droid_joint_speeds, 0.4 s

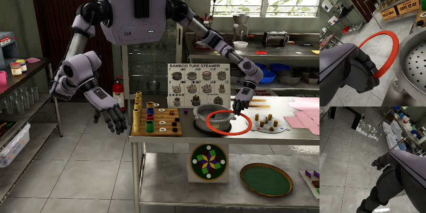R joints 11 30 122 48 -92 -12, 481 -310 333, 0 0 -100, 82 57 0, 96, tips 15 -12 123, 26 105 124, 5 106 125, -16 106 122, -40 102 103. L joints -15 55 95 95 -64 -77, 345 441 144, 3 -6 -100, -37 93 -6, 9, tips 14 -35 124, 21 -59 125, 5 -58 126, -12 -43 55, -28 -41 51. Torso joints 625. Base. Camera 1320 -565 806, -79 43 -43, 48 88 0

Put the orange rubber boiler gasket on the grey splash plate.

[0.00, 0.00, 0.00, 0.00, 0.00, 0.00, 0.00, 0.000, 0.000, 0.000, 0.000, 0.000, 0.000, 0.000, 0.000, 0.000, 0.000, 0.000, 0.000, 0.000, 0.000, 0.000, 0.04, 0.07, -0.11, 0.17, -0.39, -0.53, 1.00, 0.000, 0.000, 0.000, 0.000, 0.000, 0.000, 0.000, 0.000, 0.000, 0.000, 0.000, 0.000, 0.000, 0.000, 0.000, 0.000, 0.000, 0.000, 0.000]
